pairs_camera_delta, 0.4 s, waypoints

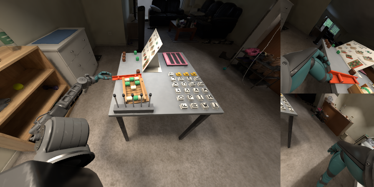R 409 470 111, 0 66 75, 89 -34 30, 96, tips 15 -12 123, 21 106 124, 4 106 125, -13 107 122. L -273 -153 843, 95 7 31, 15 74 -65, 27, tips 15 -26 124, 24 -68 125, 6 -68 125, -10 -40 66. Base. Head 63 49. Camera 556, 0 -66 -75

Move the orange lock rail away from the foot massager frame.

R: position x=+0 y=+0 z=+0 | L: position x=+17 y=+2 z=+7 grip=-5 thumb thumb_x=+0 thumb_y=-3 thumb_z=+0 index index_x=+0 index_y=+1 index_z=+0 middle middle_x=+0 middle_y=+0 middle_z=+0 ring ring_x=+0 ring_y=+0 ring_z=-1 | base forward=+0 left=+0 turn_left=+0.0 | head pan=-0.1 tilt=+0.0
